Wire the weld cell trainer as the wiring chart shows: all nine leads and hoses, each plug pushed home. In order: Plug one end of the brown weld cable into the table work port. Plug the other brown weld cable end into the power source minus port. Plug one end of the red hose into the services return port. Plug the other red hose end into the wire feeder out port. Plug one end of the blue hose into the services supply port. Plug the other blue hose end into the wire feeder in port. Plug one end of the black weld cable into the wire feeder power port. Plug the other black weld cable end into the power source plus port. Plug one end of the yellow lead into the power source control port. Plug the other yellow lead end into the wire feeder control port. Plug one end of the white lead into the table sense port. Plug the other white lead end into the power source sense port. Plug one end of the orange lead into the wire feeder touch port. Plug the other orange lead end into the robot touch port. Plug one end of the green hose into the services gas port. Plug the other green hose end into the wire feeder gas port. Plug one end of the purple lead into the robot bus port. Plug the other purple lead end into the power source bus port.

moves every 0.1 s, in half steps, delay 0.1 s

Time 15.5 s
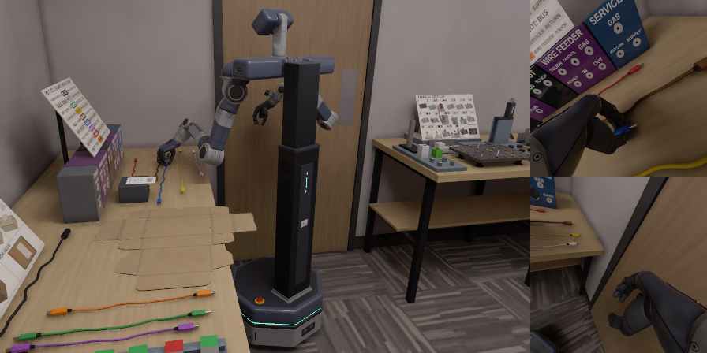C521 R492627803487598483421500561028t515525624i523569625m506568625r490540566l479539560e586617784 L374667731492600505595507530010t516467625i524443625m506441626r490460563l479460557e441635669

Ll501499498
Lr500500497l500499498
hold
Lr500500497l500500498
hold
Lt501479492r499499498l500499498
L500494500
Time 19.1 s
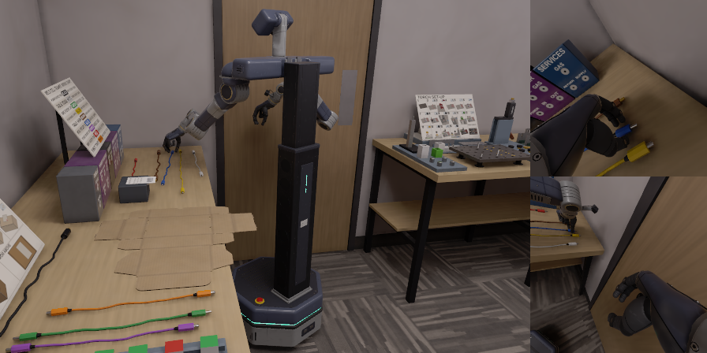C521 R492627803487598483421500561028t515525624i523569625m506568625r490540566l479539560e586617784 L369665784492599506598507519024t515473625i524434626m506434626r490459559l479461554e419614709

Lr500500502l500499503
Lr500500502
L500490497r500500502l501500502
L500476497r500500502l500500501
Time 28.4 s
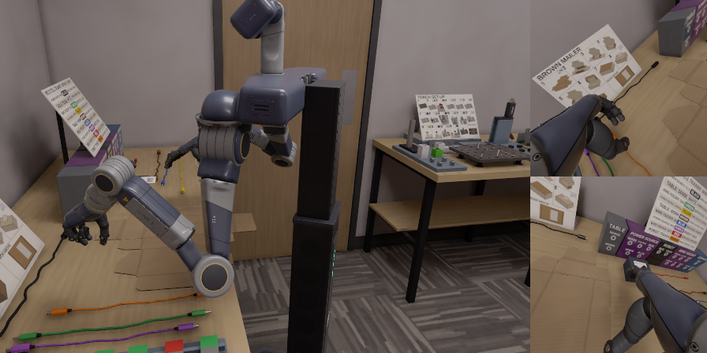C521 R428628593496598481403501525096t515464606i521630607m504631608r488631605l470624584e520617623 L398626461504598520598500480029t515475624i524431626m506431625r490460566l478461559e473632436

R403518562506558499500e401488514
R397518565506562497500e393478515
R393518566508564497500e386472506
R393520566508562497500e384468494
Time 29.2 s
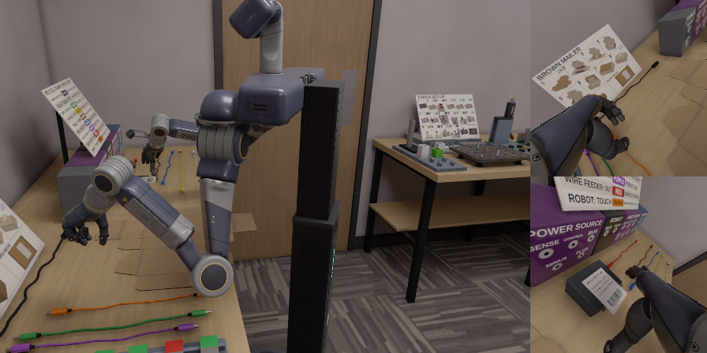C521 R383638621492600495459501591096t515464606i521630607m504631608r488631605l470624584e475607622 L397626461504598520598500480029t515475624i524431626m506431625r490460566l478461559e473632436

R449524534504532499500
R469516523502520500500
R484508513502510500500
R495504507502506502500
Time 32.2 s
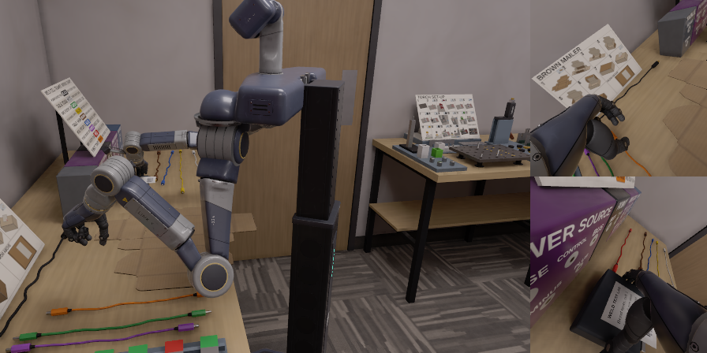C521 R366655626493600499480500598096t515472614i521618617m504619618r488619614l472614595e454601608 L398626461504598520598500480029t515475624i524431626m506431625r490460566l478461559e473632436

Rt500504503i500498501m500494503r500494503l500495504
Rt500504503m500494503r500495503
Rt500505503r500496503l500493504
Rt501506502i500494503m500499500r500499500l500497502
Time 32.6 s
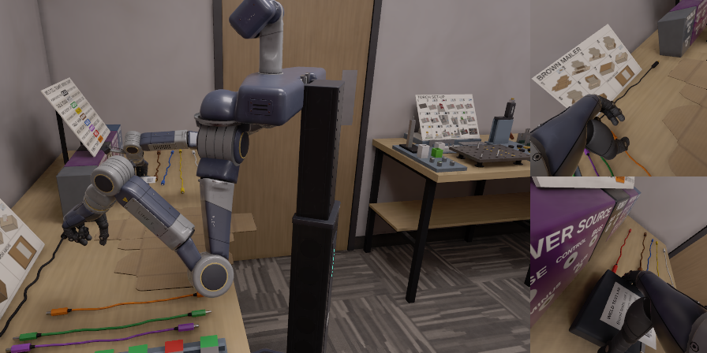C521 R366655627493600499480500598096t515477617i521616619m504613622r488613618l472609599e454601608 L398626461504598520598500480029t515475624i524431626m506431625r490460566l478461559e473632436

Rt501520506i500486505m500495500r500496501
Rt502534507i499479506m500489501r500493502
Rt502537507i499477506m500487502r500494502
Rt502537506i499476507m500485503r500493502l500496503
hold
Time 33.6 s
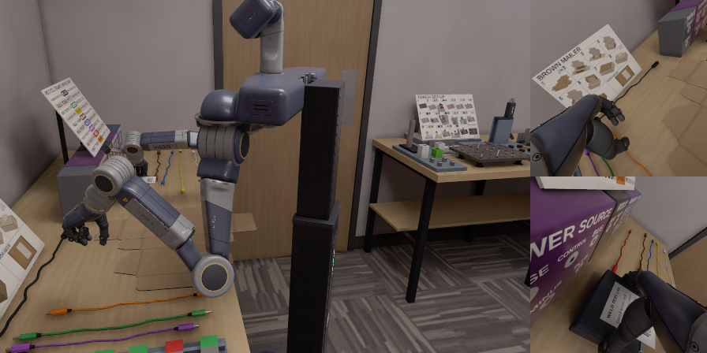C521 R366654626493600499479499598096t515483620i521614620m504612622r488613618l472606601e454601608 L398626461504598521598500480029t515475624i524431626m506431625r490460566l478461559e473632436

R502494500i500473507m500484502r500492503l499498501
R504490499
R512486498t500535504m500483502r501491503l499499501
R519484495t499535504r501489503l499500500
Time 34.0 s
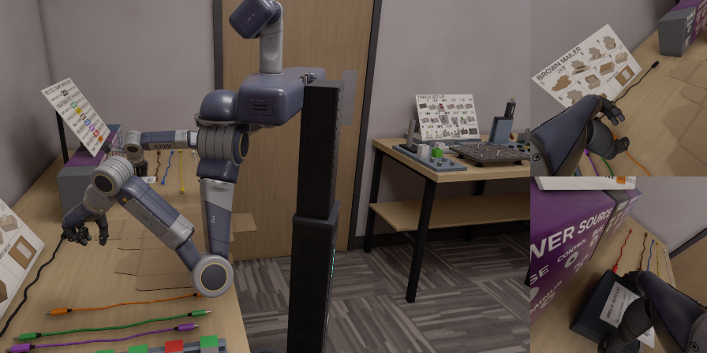C521 R366654626494600498479500598096t516483620i521615619m504613622r488614618l472605602e455601609 L397626461505598520598500480029t515475624i524431626m506431625r490460566l478461559e473632436

R533484489
R544482485t494534503i499471507e527512520
R552482482t491534503m500483502r500490503e532516521
R554484483e533518519
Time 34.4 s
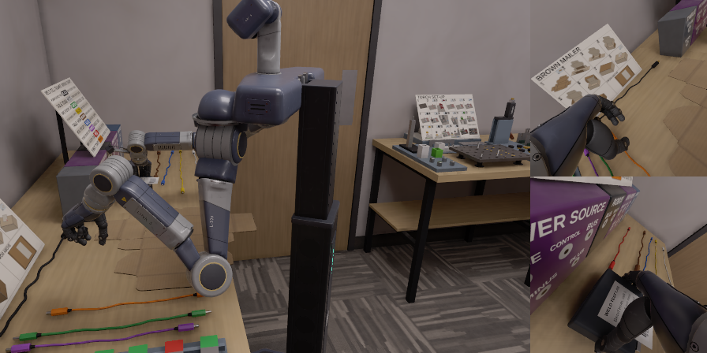C521 R371654625494600498480501598096t521484621i521615619m504613622r488613619l472605602e460604612 L397626462505598520598499480029t515475624i524431626m506431625r490460566l478461559e473632436

R550484484t489533503r501490503
R550486486
R550486484t487533503i501470507m501482502l500502499
R552486484
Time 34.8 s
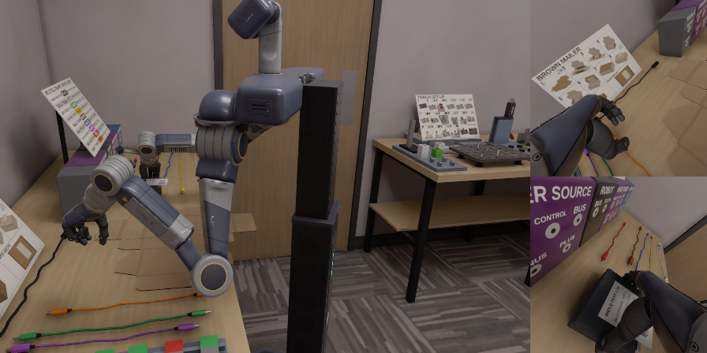C521 R382654622493600498481501598096t520483621i521615619m504613622r488613619l472604602e468609615 L397626462505598520598500480029t515475624i524431626m506431625r490460566l478461559e473632436

R554486483t486533503
R554484485502498502500
R551484488e534512511
R551484490
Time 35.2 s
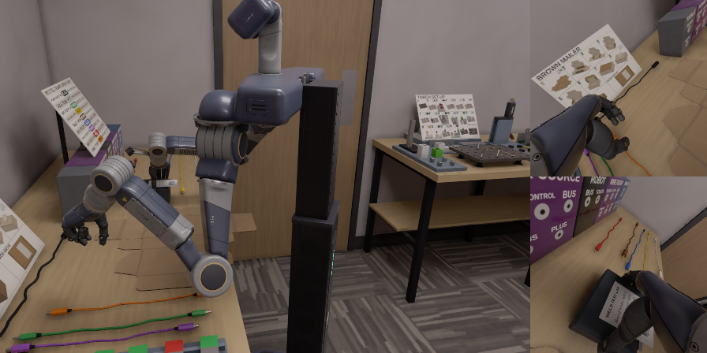C521 R392654618493600498480501598096t515483620i522614619m505613622r488613618l472606601e476615616 L397626462505598520598500480029t515475624i524431626m506431625r490460566l478461559e473632436

R552484496t491533503i499472507r501488503l500499501
R553484500
R554484506t492532504
R552484510
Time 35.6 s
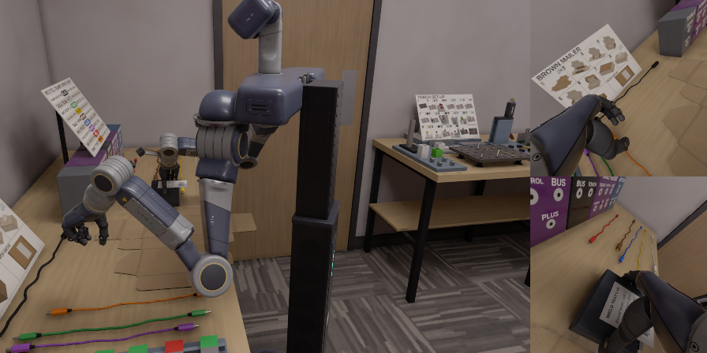C521 R402654617493600498480501598096t514482620i522614620m505613622r489613618l473606601e485619617 L397626462505598520598500480029t515475624i524431626m506431625r490460566l478461559e473632436

R553484512502500500500
R554486512t493532504r500490503l499498501e542506508
R553474514t504540505i498476506m499487502r499494502e544504507
R553474516e545506501
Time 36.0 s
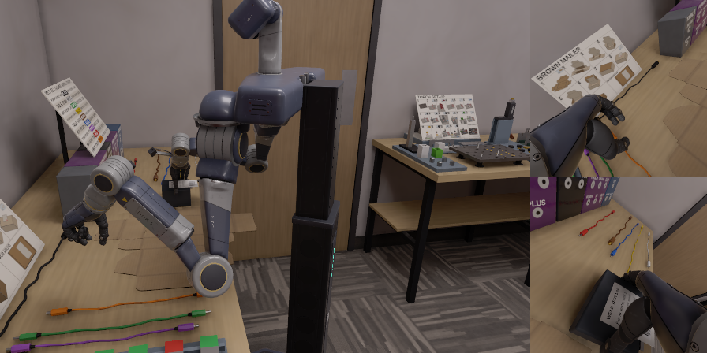C521 R413654618493600498479501598096t512481620i522613620m506612623r489613618l473606601e495622617 L397626462505598520598500480029t515475624i524431626m506431625r490460566l478461559e473632436

R551476512e544506499
R548482509e541504502
R546482507e540504500
R542484508e540504496
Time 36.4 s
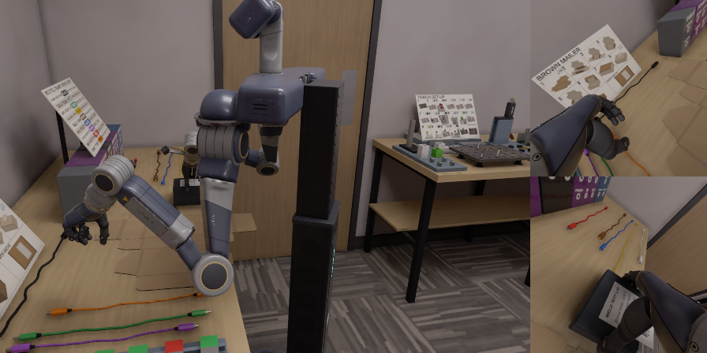C521 R424653621493600498479501598096t517483620i521614619m504613623r488613618l472605602e506624616 L398626462504598520598500480029t515475624i524431626m506431625r490460566l478461559e473632436

R533490505e530504495
R525494502e522502499
R512494500e512502500
R506494499e504500501
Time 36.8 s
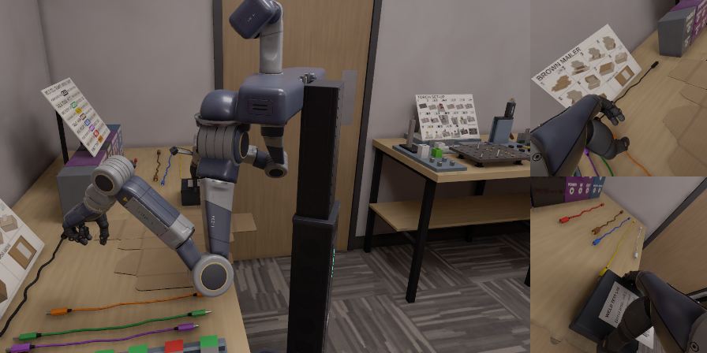C521 R431654623493600498479500598096t517483621i521614619m504613623r488613618l472605602e514625614 L398626462505598520598500480029t515475624i524431626m506431625r490460566l478461559e473632436

Re501498504
hold
hold
R504506497t499529505i500481506m500489502r500495502
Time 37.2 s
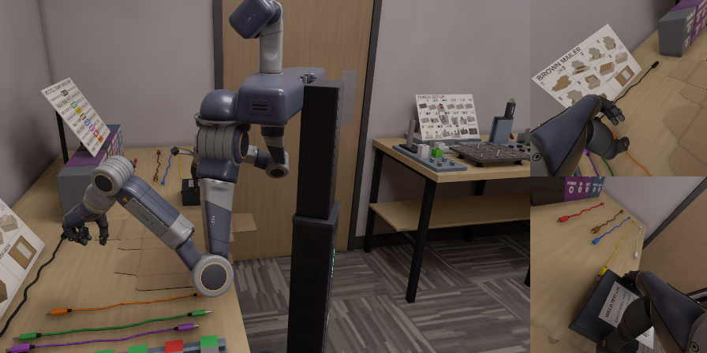C521 R431654623493600498479501598096t518483621i521614619m504613623r488613618l472605602e514625614 L397626462504598520598500480029t515475624i524431626m506431625r490460566l478461559e473632436

Rt499510503i500494503m500496501r500498501l500500501
Rt500499500i500501500m500501500r500501500l500501500
Rt499498499i500501499m500502499r500502499l500502499
Rt500498498i500501498m500503497r500503498l499504497
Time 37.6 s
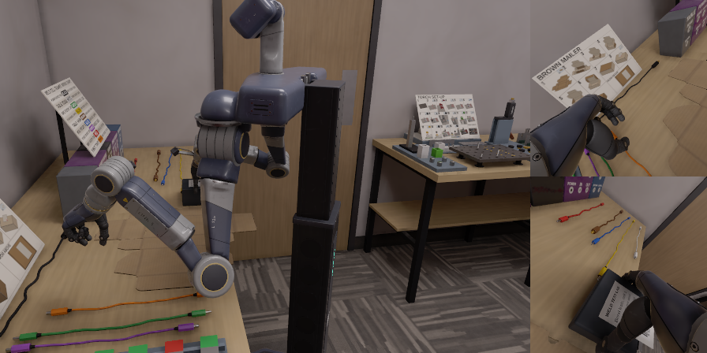C521 R431654623493600499479500598096t518480620i521617618m504615622r488615618l472606601e514625614 L398626461504598521598500480029t515475624i524431626m506431625r490460566l478461559e473632436

Rt497498498i500503498m500504497r500504497l500503498
Rt498490493i500511490m500510491r500509493l499513488
Rt499485488i500512489m500513488r500511490l497519482
Rt499488489i500508492m500510491
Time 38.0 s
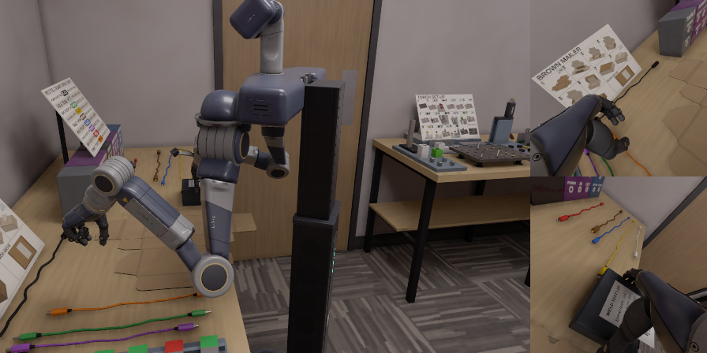C521 R431655623493600499480500598096t516472615i521624612m504622615r488622613l472614595e514626614 L398626461504598520598500480029t515475624i524431626m506431625r490460566l478461559e473632436

Rt499495494m500506495r500507494l498506493
Rt499499498l499502497
hold
R502496498
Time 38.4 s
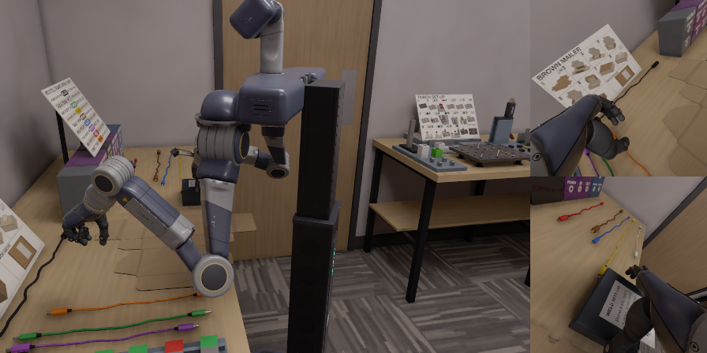C521 R431655623493600499480500598096t515464606i521630607m504631608r488631605l470623586e514626614 L398626461504598520598500480029t515475624i524431626m506431625r490460566l478461559e473632436

R502488500
R502480500
R502470500e488490516
R502460500
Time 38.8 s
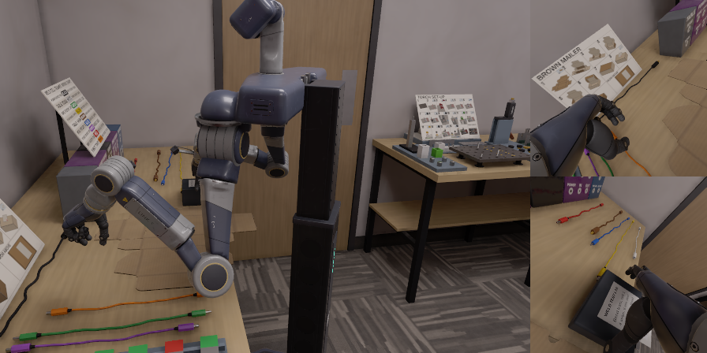C521 R431652623493600498480500598096t515464606i521630607m504631608r488631605l470623586e514625614 L398626461504598520598500480029t515475624i524431626m506431625r490460566l478461559e473632436

R502452500
R502444500
R502438500
R502434500e466474530
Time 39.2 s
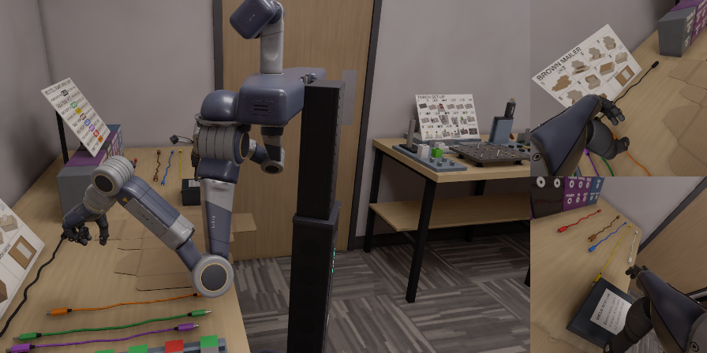C521 R431641623493600499480500598096t515464606i521630607m504631608r488631605l470623586e509623618 L398626461504598520598500480029t515475624i524431626m506431625r490460566l478461559e473632436

R502436500e467466536
R500440500e475434559
R502452500e485410571
R504462499e493418560
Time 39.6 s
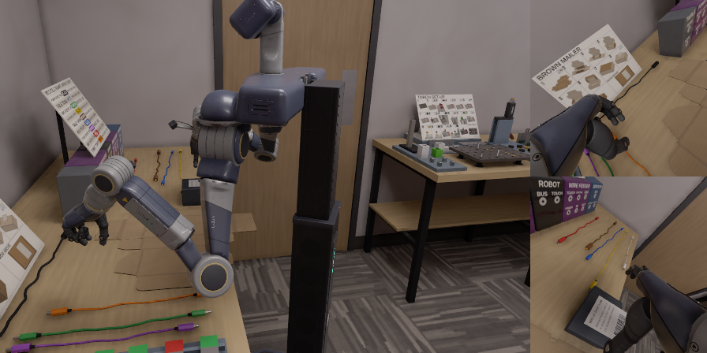C521 R431627623493600499479500598096t515464606i521630606m504631608r488631605l470623586e503614627 L397626461504598520598500480029t515475624i524431626m506431625r490460566l478461559e473632436

R504474499e495446535
R502484500e497468519
R500492500e500480512
Re499484508
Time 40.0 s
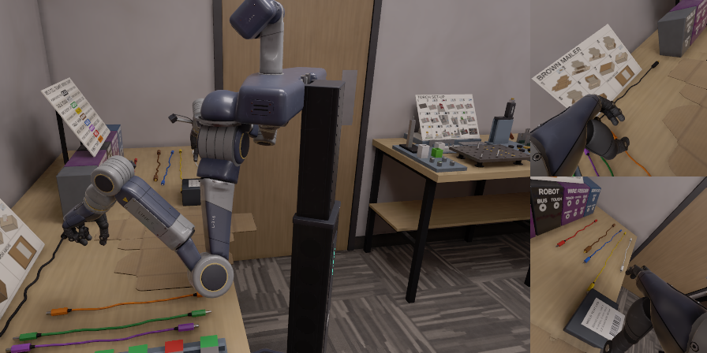C521 R431623623493600499480500598096t515464606i521630606m504631608r488631605l470623586e502600636 L398626461504598520598500480029t515475624i524431626m506431625r490460566l478461559e473632436

hold
hold
hold
Rt500500501i500499502m500499500
Rt500505506i501493508m500496504r500488506l499500500
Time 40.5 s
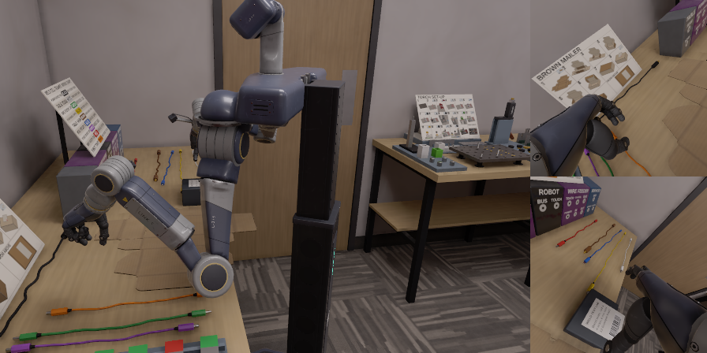C521 R431622623493600499480500598096t515464606i521630607m504631608r488631605l470623586e502598637 L398626461504598520598500480029t515475624i524431626m506431625r490460566l478461559e473632436

Rt501512511i502486512m501488510r499450509l501479515
Rt502519513i502482513m502483513r501419484l506438514
Rt501518511i501484510m502482512r502429460l509421484
Ri501489506m501487508r503464455l506444457
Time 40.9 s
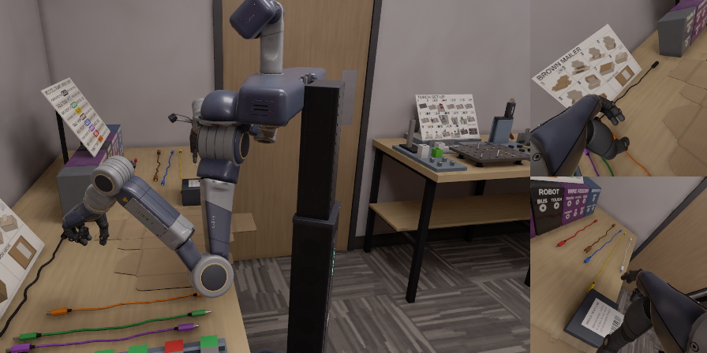C521 R431623623493600498480500598096t516479619i523614620m506616620r488560603l474576605e502599637 L398626461504598520598500480029t515475624i524431626m506431625r490460566l478461559e473632436

Rt499506503i500494503r501491475l503480462
Rl501498486
Rt499501500r500500498l500500496
Rl501500498 B499498503
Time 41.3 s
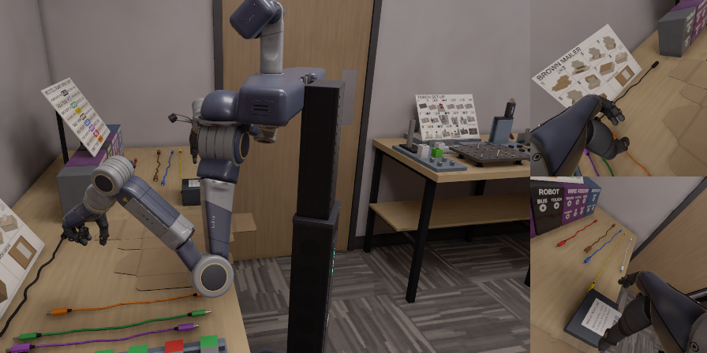C521 R431623623493600498480500598096t516488623i524606624m506607626r490540567l479538562e502599637 L398626461504598520598500480029t515475624i524431626m506431625r490460566l478461559e473632436

B497494512
Rl501500499 B494488523
B490481534
B488476544
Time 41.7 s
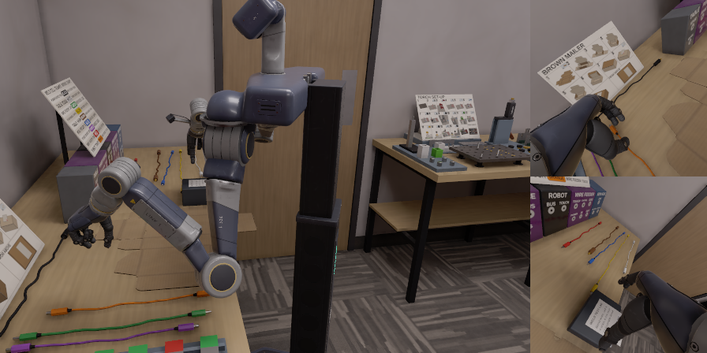C521 R428622621493600498475500597096t515488623i524606624m506607626r490540567l479539560e499599639 L403627458504598521599499485029t515475624i524431626m506431625r490460566l478461559e478632437

B486471554
B484466561
B482463568
R502500502 B482461572
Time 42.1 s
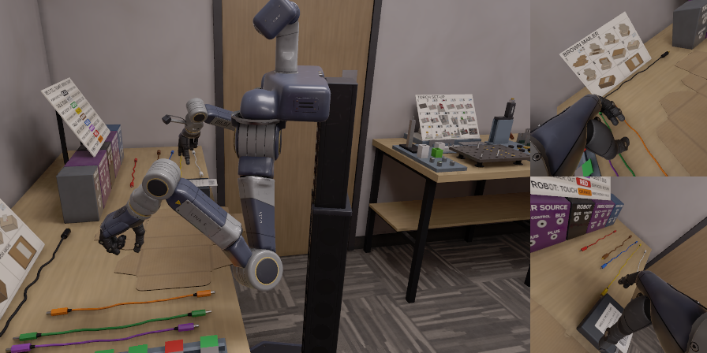C521 R421622617494600497459500591096t515488623i524606624m506607626r490540567l479539560e489599646 L424626452500598521600500502029t515475624i524431626m506431625r490460566l478461559e499632443

B481459575
B481457577
B481458577
B481459574
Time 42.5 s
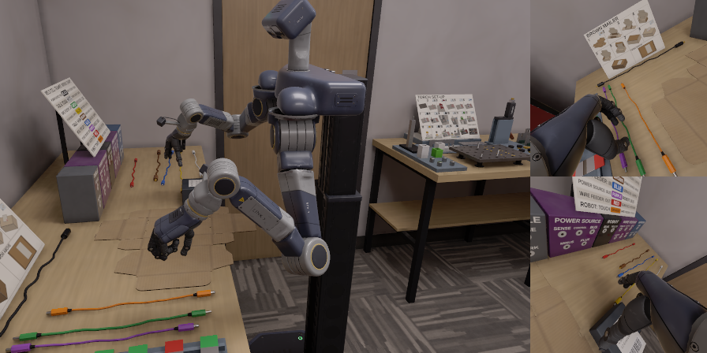C521 R412622609494600496439500579096t515488623i524606624m506607626r490540567l479539560e472599652 L453626449495598520597500525029t515475624i524431626m506431625r490460566l478461559e528632457

B482462570
B483465565
B485469557
B487473549
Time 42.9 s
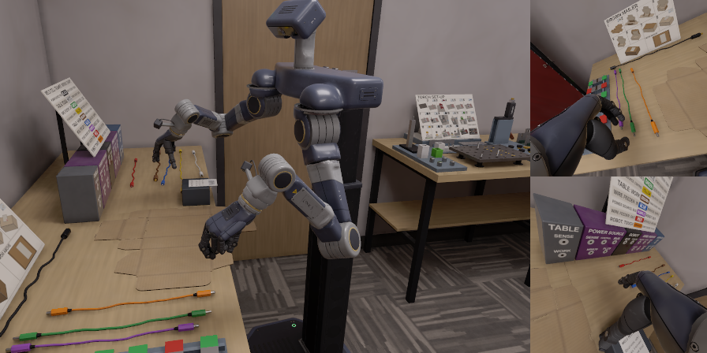C521 R406623601496600495423500564096t515488623i524606624m506607626r490540567l479539560e455598655 L479626453491598519589500545029t515475624i524431626m506431625r490460566l478461559e552632477

B490479539
B492485529
B495491517
hold
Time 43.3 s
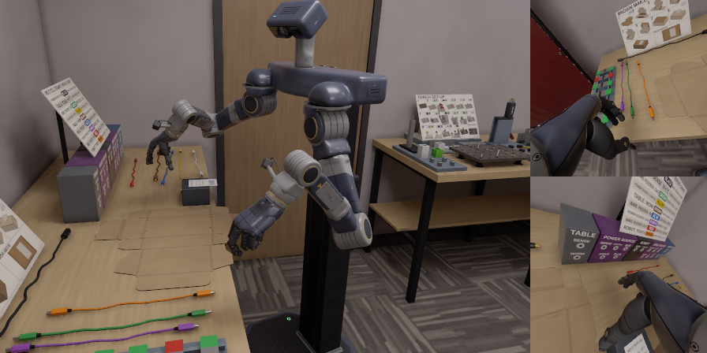C521 R403623596496600494417500556096t515488623i524606624m506607626r490540567l479539560e445598655 L492626457489598518584500554029t515475624i524431626m506431625r490460566l478461559e563632490

hold
hold
hold
hold
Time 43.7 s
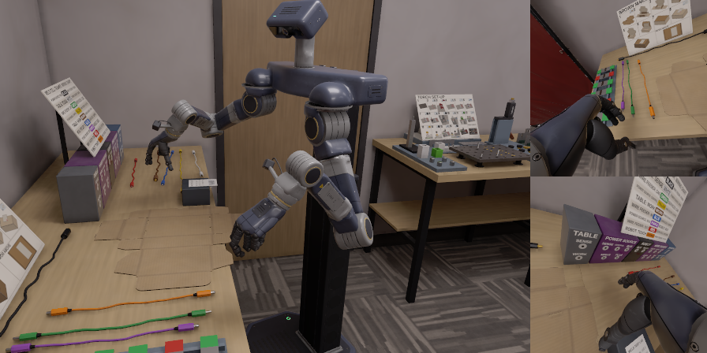C521 R403623595496600494417500555096t515488623i524606624m506607626r490540567l479539560e444598655 L493627456489598518584500555029t515475624i524431626m506431625r490460566l478461559e564632491

R503500507t500502501i500498501m500497500
R494504525499494502500e517478534
R485508548500488503500t500507501i500494501m500496500e542470562
R478512573499484504500m500496500e574484575
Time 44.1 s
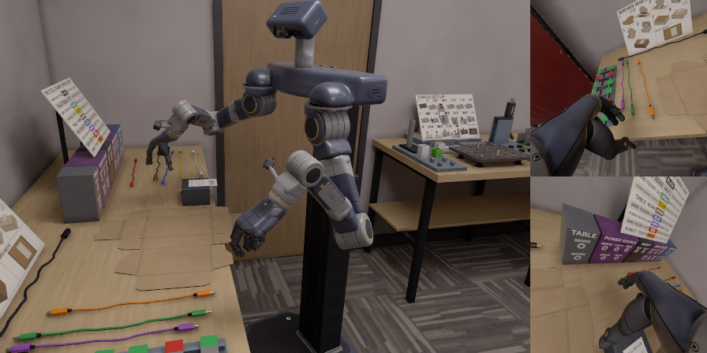C521 R402623599496600494415499553096t515490624i523603625m506604626r490540567l479539560e446597658 L493626457489598518584500555029t515475624i524431626m506431625r490460566l478461559e564632491

R474516592497480505500t500505500i500493500m500492500e601498575
R469518606497476505500t500505500i500495499m500496500e618502569
R465518610498474506500t500509500m500493500e620500556
R466520613498474506500t500506500i501493499m500489500e610498539
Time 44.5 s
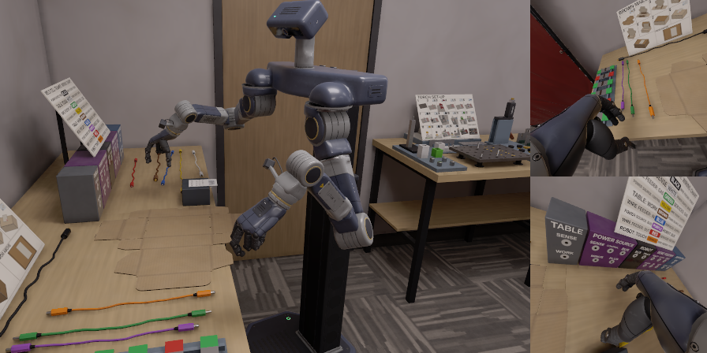C521 R396627619494599492408498538082t515498624i523593626m506597625r490540567l479539560e466595674 L493626457489598518584500555029t515475624i524431626m506431625r490460566l478461559e564632491

R465520610495474507500t500508500i501495499m500488500e593498525
R467516597495478507500i500490500m500489500e567530499
R472512583498482506500t500505500i500495500m500495500e537590458
R477514577499482504500t500507500i500492500m500495500e518596447
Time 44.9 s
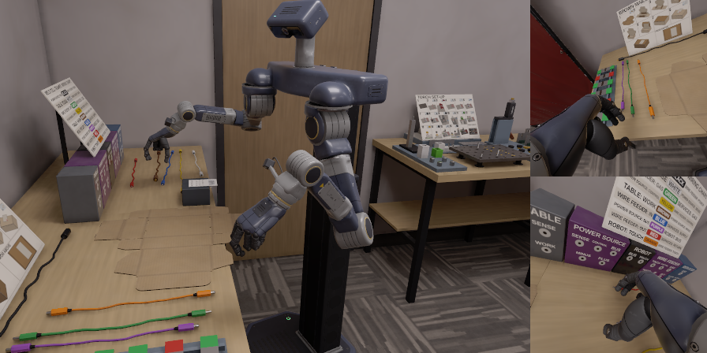C521 R388631641492599488402495521061t515507624i524584626m506583626r490540567l479539560e485597679 L493626457489598518584500555029t515475624i524431626m506431625r490460566l478461559e564632491

R476520589498480503500t500511500m500495500e506554465
R469520606497476505500t500511500i500493500m500492500e487530476
R468524607498476506500t500510500i500495500e469526475
R471532599498478506500t500505500i500495500m500495500e457518477
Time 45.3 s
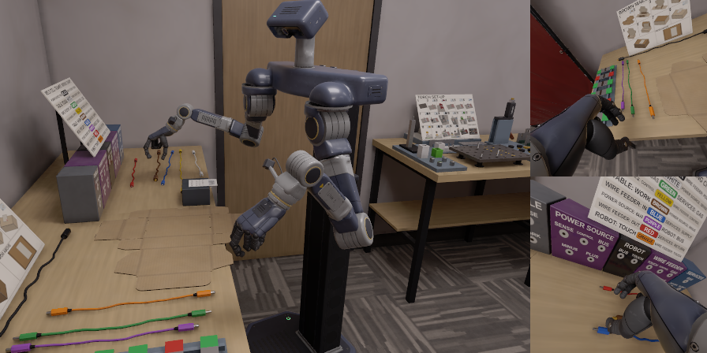C521 R381636662492598484400493505042t515518624i524576625m506576626r490540567l479539560e486611670 L493626457489598518584500555029t515475624i524431626m506431625r490460566l478461559e564632491

R475542583498480503500i500495500m500495500e458502487
R480550566498482503500t499503500i500495500m500495500
R484554553500486503500t500503499i500498499m500498499r500500499l500501499
R489554543500490503500t500501500i500498500m500498500
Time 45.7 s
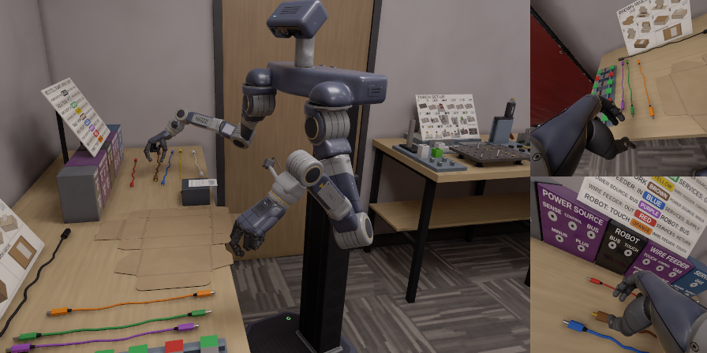C521 R375646679492598480401490491032t515523624i524570625m506570626r490540567l479539560e477612667 L493626457489598518584500555029t515475624i524431626m506431625r490460566l478461559e564632491

R492544531500494503500t500504499i500497499m500497499
R496530519502496501500t501511498i499494499m500494498r500500498l500500498
R497518510t500502500i499500500m500499500r501500500l500499500
R501508506t500497501i500502501m500502501r500500501l500500501
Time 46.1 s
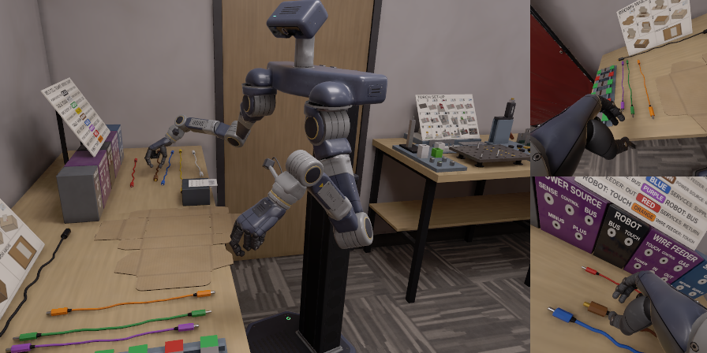C521 R373655685492598479402489486020t516531623i523565624m506565624r490540565l478539558e471610667 L493626457489598518584500555029t515475624i524431626m506431625r490460566l478461559e564632491

hold
R502500501
hold
hold
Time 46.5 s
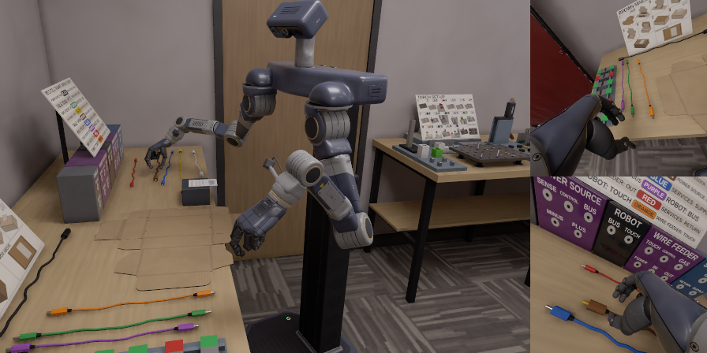C521 R373656686492598480401489486027t515526624i524568625m506568625r490540566l478539560e470610666 L493626457489598518584500555029t515475624i524431626m506431625r490460566l478461559e564632491

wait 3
R504496498
hold
R504498498
hold
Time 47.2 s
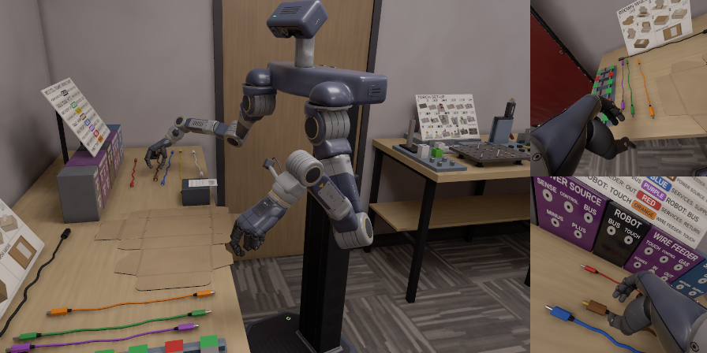C521 R373656685492598480401489487028t515526624i524568625m506568625r490540566l478539560e471610666 L493626457489598518584500555029t515475624i524431626m506431625r490460566l478461559e564632491

hold
R504506491499498502500
R506516482
R505524479500498500500
R504530481
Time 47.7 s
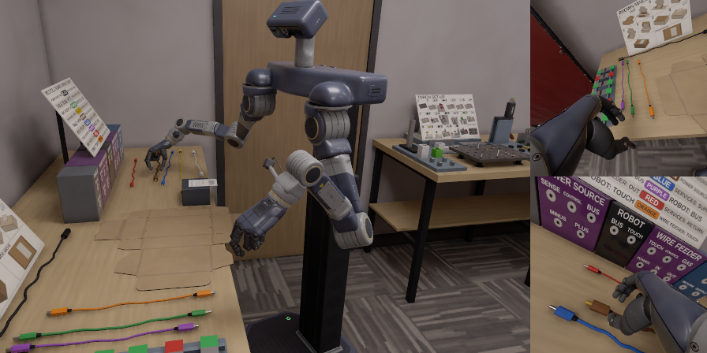C521 R374658683492597479402489486028t515526624i524568625m506568625r490540566l478539560e471611665 L493626457489598518584500555029t515475624i524431626m506431625r490460566l478461559e564632491

R502532487500498500500
R502530494
R504524498
R504518501
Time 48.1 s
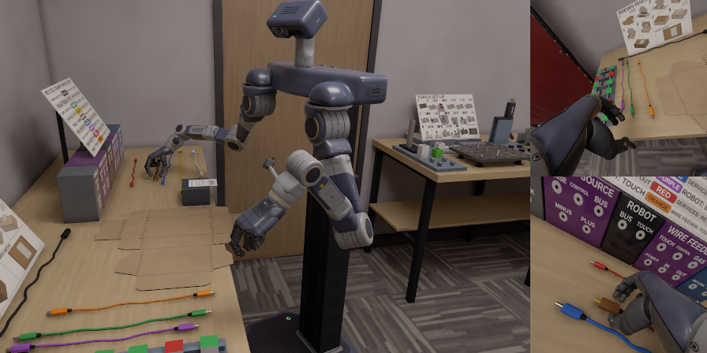C521 R374665681493598479402489484028t515526624i524568625m506568625r490540566l478539560e471614663 L493626457489598518584500555029t515475624i524431626m506431625r490460566l478461559e564632491

R502508501
Rt499499500
hold
Rt499503500i500496500m500496500
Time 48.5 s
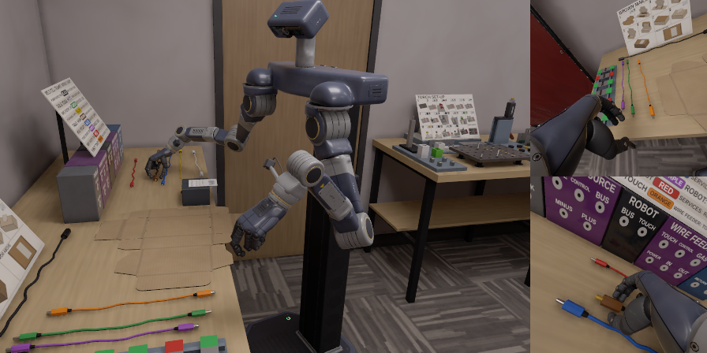C521 R374666681492598479402489485027t516526624i524568625m506568625r490540566l478539560e471614663 L493626457489598518584500555029t515475624i524431626m506431625r490460566l478461559e564632491

Ri500495500m500495500
Ri500495500m500495500
Rt499504500i500495500m500495500
Rt499504500i500495500m500495500
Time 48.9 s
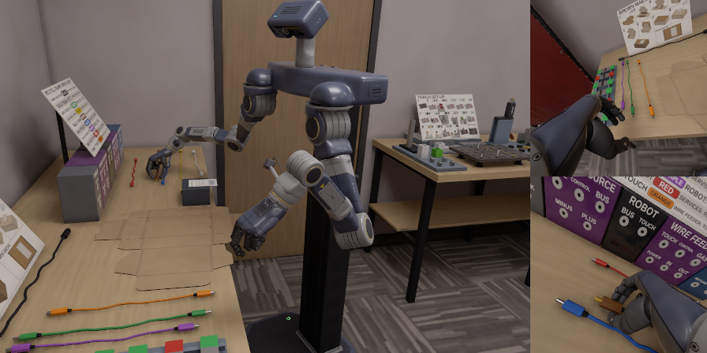C521 R374666681493598479402489484021t516527624i524563625m506563625r490540566l478539560e471614663 L493626457489598518584500555029t515475624i524431626m506431625r490460566l478461559e564632491

Rt499505500i500495500m500495500
Rt499500500i500494500m501500500
Rt499506499i500498499m500498499
Rt500514496i499495498m500494497r500500498l501500498
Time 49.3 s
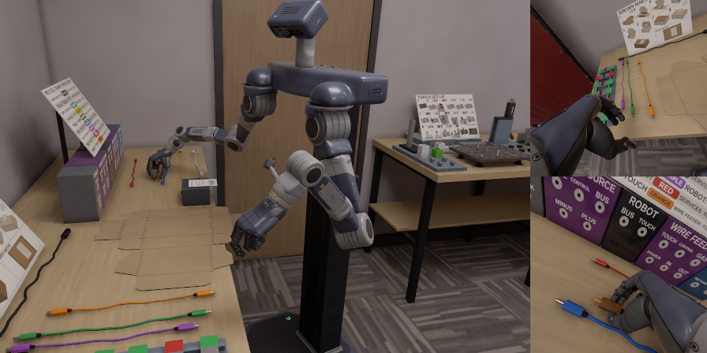C521 R374666681492598479402489484018t516526625i524559626m506561626r490540566l478539560e471614663 L493626457489598518584500555029t515475624i524431626m506431625r490460566l478461559e564632491

Rt501522494i498493497m499491496r500500497
Rt501522493i498492497l501500497
R501506498i498490496m499490496r500500497
Rt501521493r500500497l501500497
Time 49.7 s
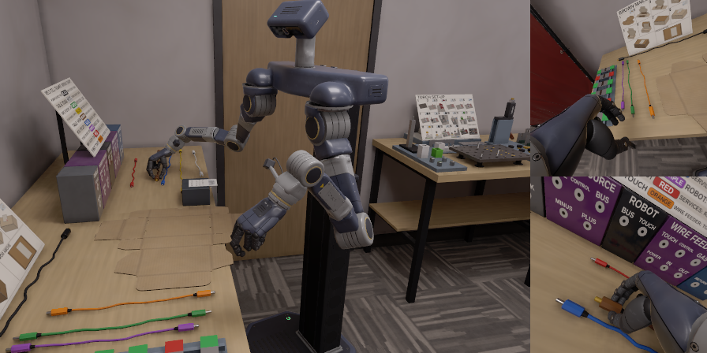C521 R374666681493598479402489484015t516529624i523559625m506560625r490540563l479539557e471614663 L493626457489598518584500555029t515475624i524431626m506431625r490460566l478461559e564632491

Rm500490496r500500497
Rr500500497l500500498
Rr500501497l500500498
hold
